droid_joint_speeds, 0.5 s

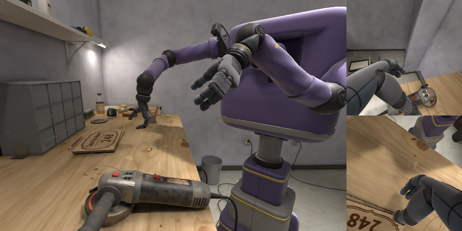R joints 70 63 -94 89 70 -67 -91, 451 -483 119, 40 -61 -68, -37 57 -73, 40, tips 17 12 106, 26 68 106, 7 68 106. L joints 43 -13 -34 87 -9 -88 102, 574 -49 299, 38 -62 -68, -68 -69 25, 83, tips 17 11 104, 26 -92 107, 7 -92 107. Torso joints 515. Camera 906 175 339, -72 -66 -23, -68 74 1

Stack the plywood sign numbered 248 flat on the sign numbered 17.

[0.12, 0.14, 0.08, 0.40, 0.00, -0.26, 0.19, 0.52, 0.000, 0.000, 0.000, 0.000, 0.000, 0.000, 0.000, 0.000, 0.000, 0.00, 0.00, 0.00, 0.00, 0.00, 0.00, 0.00, 0.00, 0.000, 0.000, 0.000, 0.000, 0.000, 0.000, 0.000, 0.000, 0.000, 0.000]
